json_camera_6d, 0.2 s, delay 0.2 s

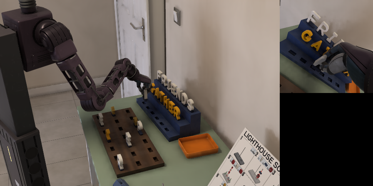R 23 -6 1889, 9 86 50, 93 -26 28, 8, tips 14 29 104, 20 50 105, 6 49 105, -8 36 47, -18 35 43. Base. Camera 1063, -4 -87 -48
{"arm": {"position": [0.023, -0.006, 1.889], "rotation": [-0.369, -0.435, 0.822, 0.925, -0.258, 0.278], "gripper": 0.008, "thumb": [0.014, 0.029, 0.104], "index": [0.020, 0.050, 0.105], "middle": [0.006, 0.049, 0.105], "ring": [-0.008, 0.036, 0.047], "little": [-0.018, 0.035, 0.043]}, "base": [0.000, 0.000, 0.000]}

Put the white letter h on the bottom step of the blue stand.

{"arm": {"position": [0.039, -0.014, 1.938], "rotation": [-0.377, -0.433, 0.819, 0.922, -0.261, 0.286], "gripper": 0.000, "thumb": [0.016, 0.051, 0.095], "index": [0.017, 0.038, 0.100], "middle": [0.005, 0.038, 0.099], "ring": [-0.008, 0.036, 0.047], "little": [-0.018, 0.035, 0.043]}, "base": [0.000, 0.000, 0.000]}
